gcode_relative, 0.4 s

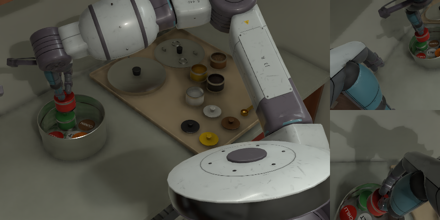R 823 -279 166, 0 0 -100, 53 -85 0, 6, tips 21 46 153, 30 72 154, 6 71 154. L 806 6 264, 0 1 -100, -71 70 0, 119, tips 21 14 152, 30 -130 154, 6 -130 154. Base. Camera 23 497 1047, 38 -64 -66, -86 -51 0

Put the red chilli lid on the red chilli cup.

T1 G91 G1 X19.4 Y31.1 Z-1.2 A0.4 B-0.2 C-4.9 S0.0
